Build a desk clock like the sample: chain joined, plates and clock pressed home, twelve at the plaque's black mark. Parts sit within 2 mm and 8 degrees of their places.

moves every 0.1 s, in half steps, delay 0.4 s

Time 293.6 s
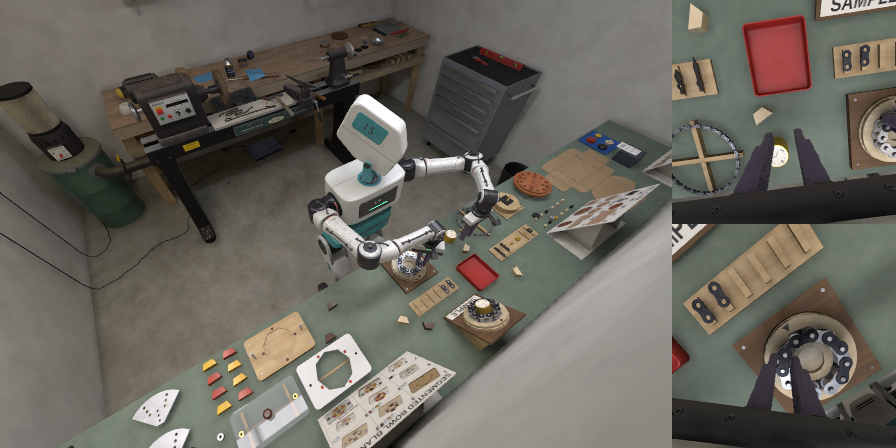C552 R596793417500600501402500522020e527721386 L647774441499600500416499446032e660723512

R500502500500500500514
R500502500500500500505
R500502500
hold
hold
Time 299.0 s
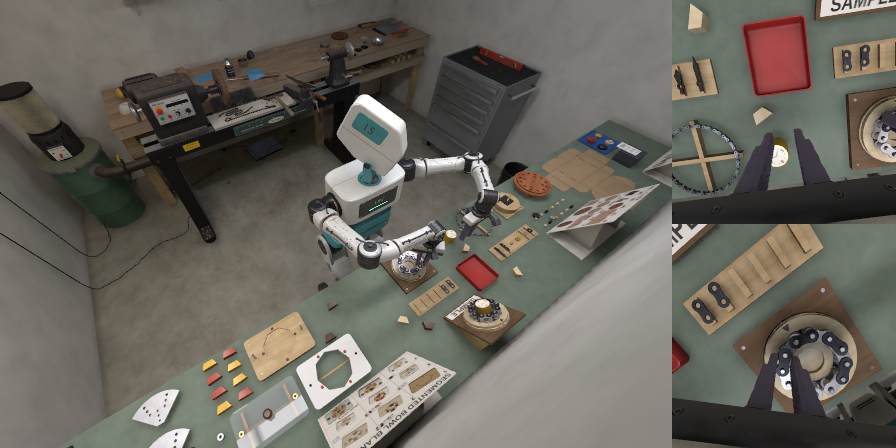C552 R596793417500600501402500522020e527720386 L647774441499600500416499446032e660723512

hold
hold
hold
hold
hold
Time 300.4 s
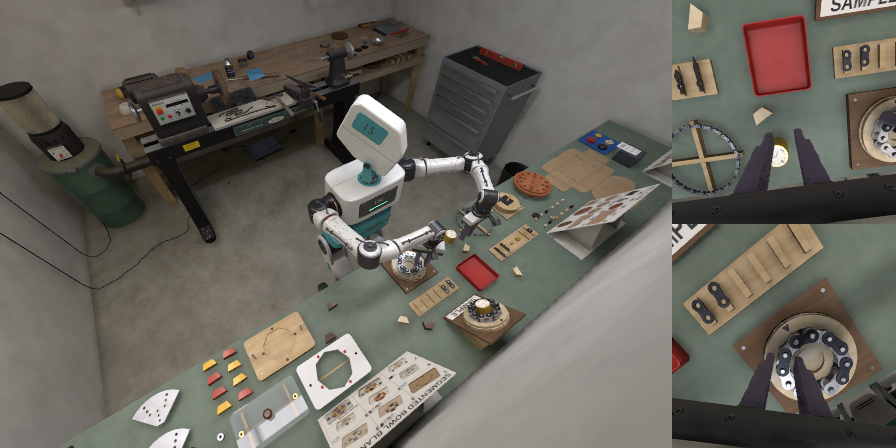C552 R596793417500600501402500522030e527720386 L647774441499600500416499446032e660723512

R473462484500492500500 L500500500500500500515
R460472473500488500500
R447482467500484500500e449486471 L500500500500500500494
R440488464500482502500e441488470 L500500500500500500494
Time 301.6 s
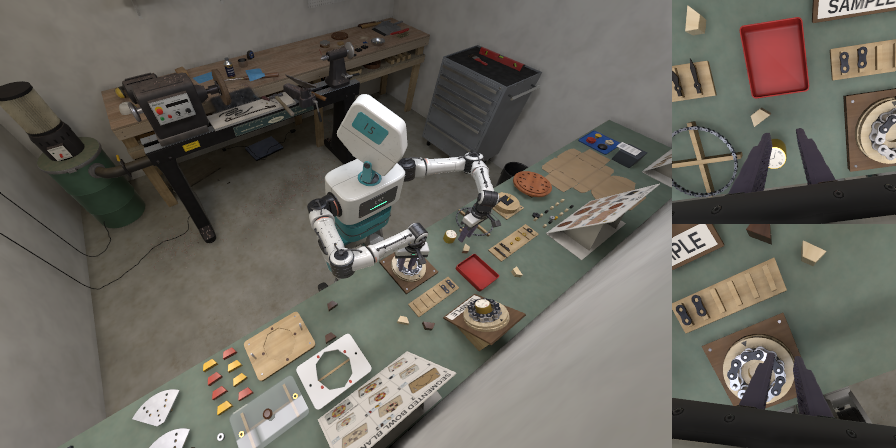C552 R571779403501600500400501496030e503714374 L646774438498600500416499446038e660723511

R438492464498482502500 L461520425498504498500
R438492464498484502500 L461520425498504500500
R438494464500484502500 L463520425
R438494462500482500500 L461520425498502500500
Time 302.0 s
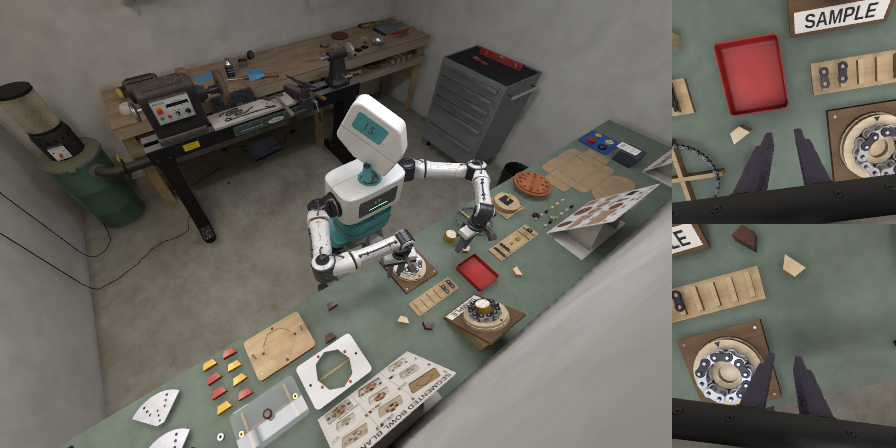C552 R555777393501600501402501481030e483715371 L638779422499600501414500448029e658723493

R438492462500482500500 L461522427498504500500
R438492462500482502500 L464524430e462502433
R438492462500482502500e440506517 L467532438498502498500
R440492462500482500500e440502519 L474538447498502498500
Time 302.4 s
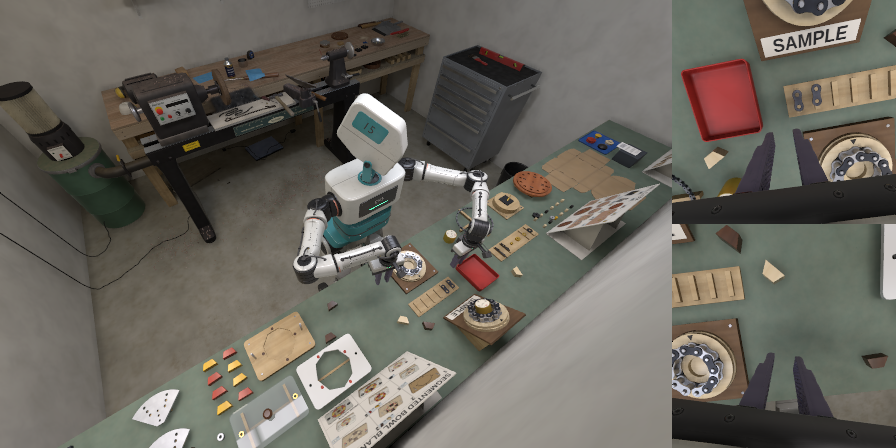C552 R543776386500600500405500469030e472716371 L630783408499600501413499450029e654723480

R445492466500484500500 L483546466498502500500
R453494470498486502500 L492552483
R465496479498490502500 L497546494
R476496485500494502500 L500532498
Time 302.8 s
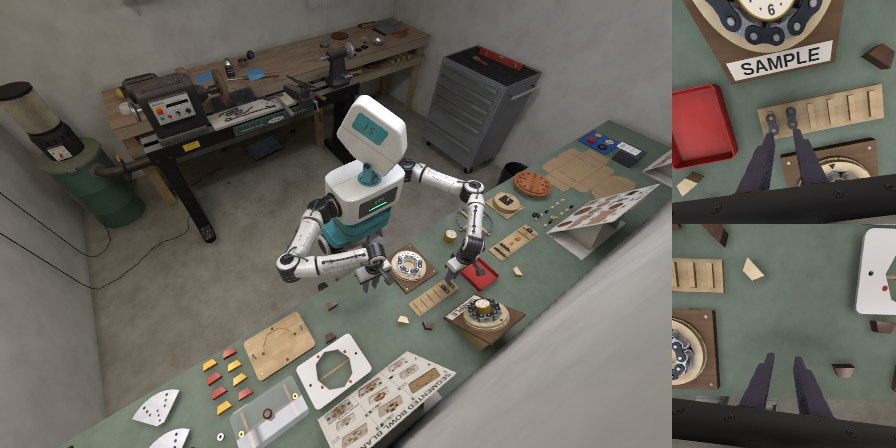C552 R529774378500600501410501456030e457719374 L622789393499600501412500452029e646725466

R487498494 L500516500
R496498499500498500500 L500506500
R500500500
hold
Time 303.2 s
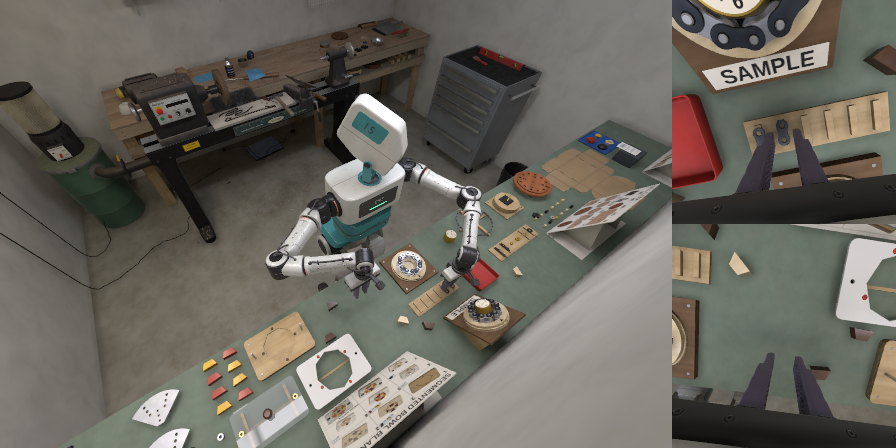C552 R520773372500600500415500448030e447720377 L620799390499600501412499453029e643729461

hold
hold
L502502500
L504504497500502498500
L504508499
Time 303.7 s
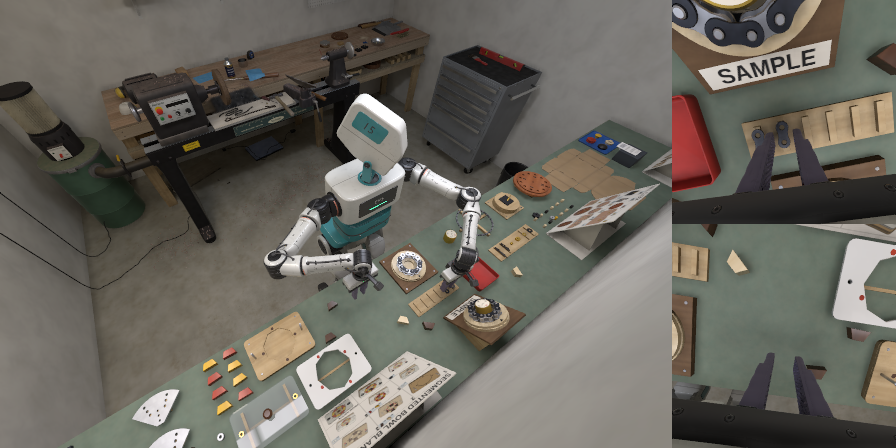C552 R519773372500600500415500447030e446720378 L620800390499600500412499452029e643731461

L500512500
L500510500
L500508500
hold
L500504500
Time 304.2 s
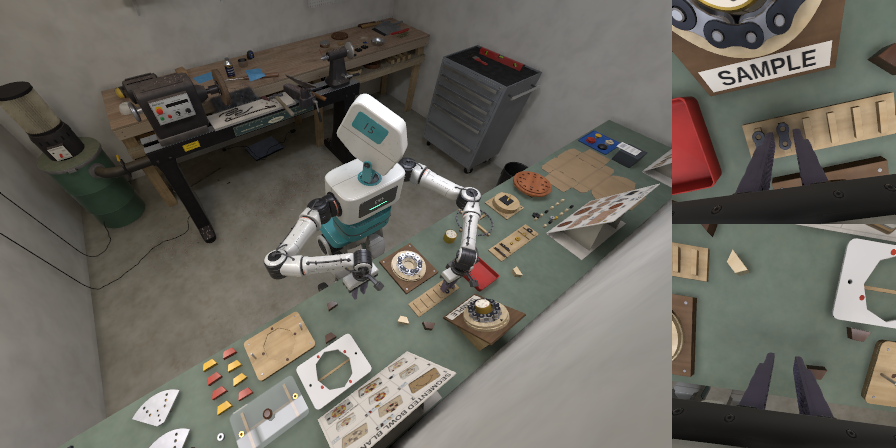C552 R519773372500600500415500447030e446720378 L621802390500600500412500453029e643731461

hold
hold
hold
L500500500500500500471
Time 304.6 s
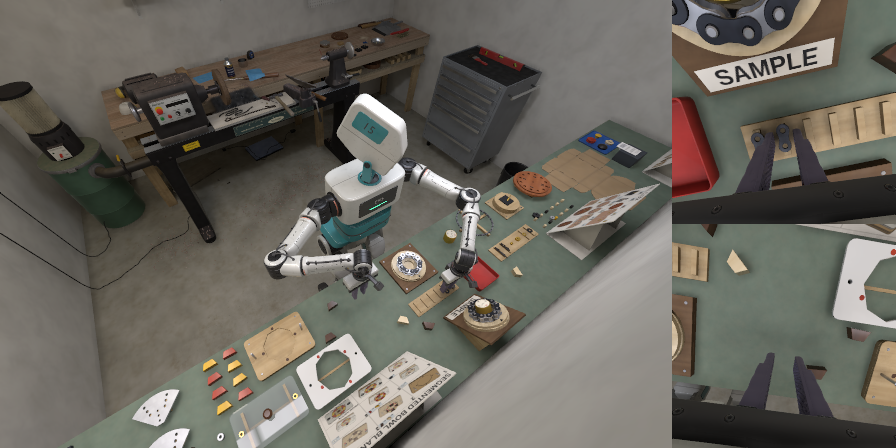C552 R519773372500600500415500447030e446720378 L621803389500600500412500453029e643732461

hold
hold
hold
hold
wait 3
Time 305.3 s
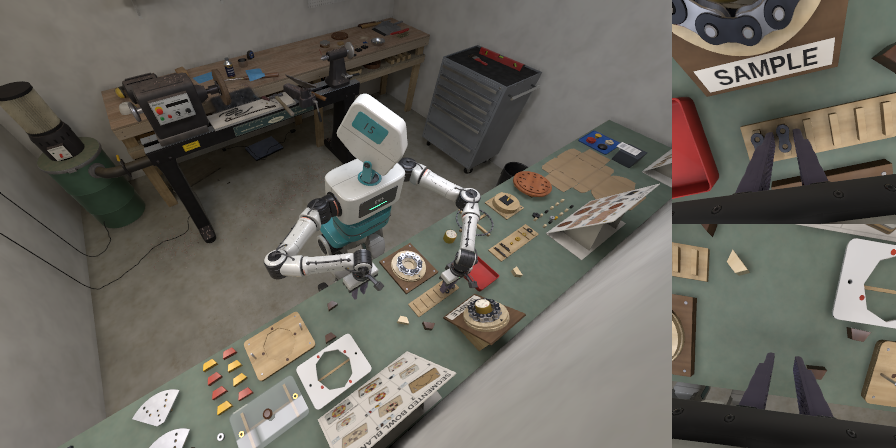C552 R519773372500600500415500447030e446720378 L621803389500600500412500453020e643732461

L500496500
L500494500
L500490500
L500486500
L500482500
L500482500
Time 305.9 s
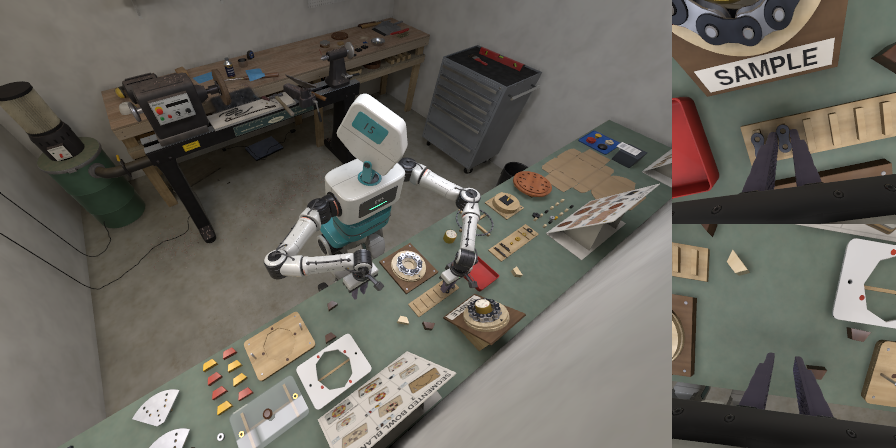C552 R519773372500600500415500447030e446720378 L621803389500600500412500453020e643732461

L500488500
hold
hold
L500488500
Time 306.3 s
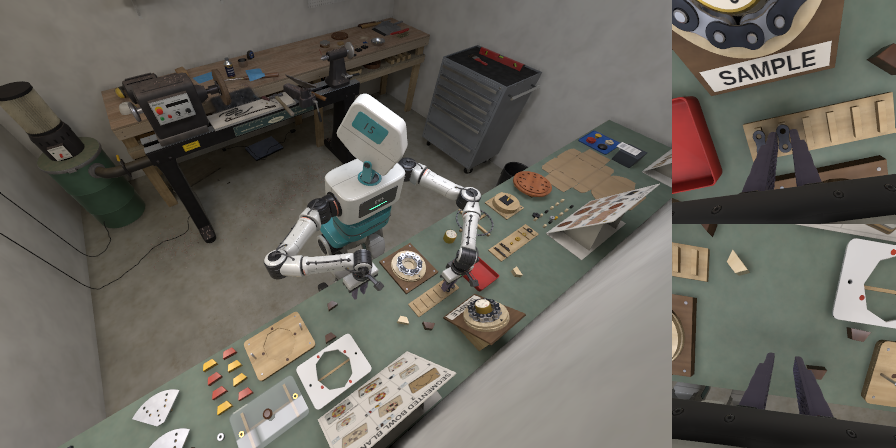C552 R519773372500600500415500447030e446720378 L621799389500600500412500453020e643730461

L500472500
L499460504
L495454509500498500500
L488458516502496500500
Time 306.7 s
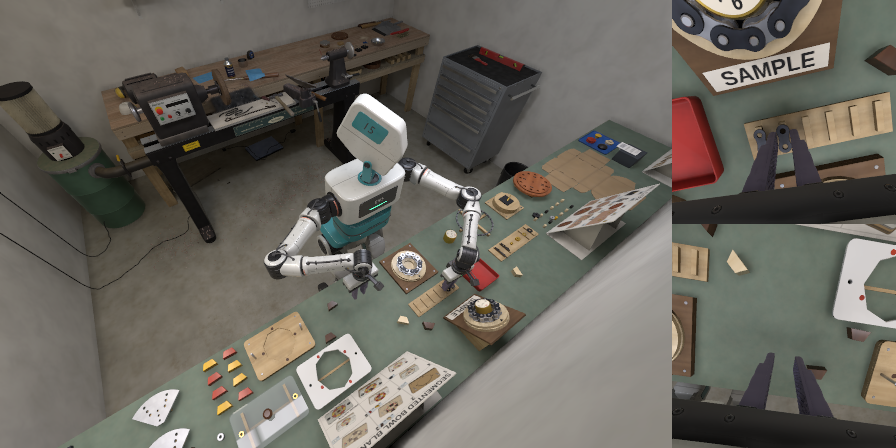C552 R519773372500600500415500447030e446720378 L621798389500600500412500453020e643730461

L480470527502492502500
L471482538500490502500
L468492545500488500500e518490528
L465496550502488500500e516490524
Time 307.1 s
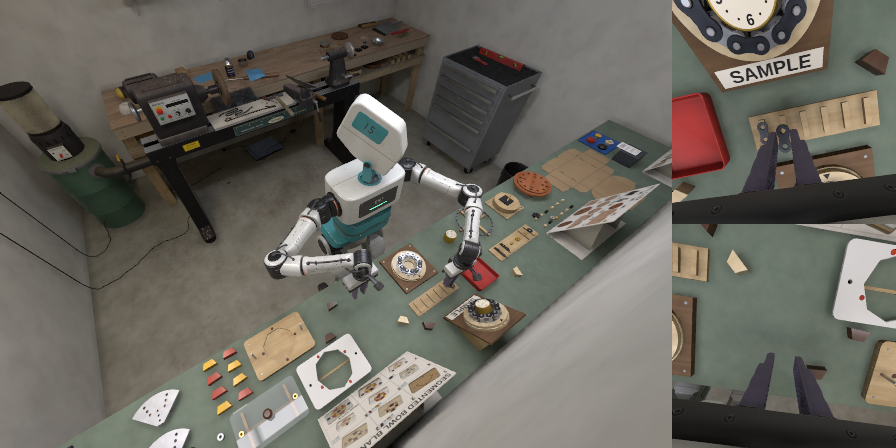C552 R519773372500600500415500447030e446720378 L620789391500600500412500452020e644726462

L461496552502486502500e513494522
L461498550500486502500
L463500550502488502500
L463496550502488502500
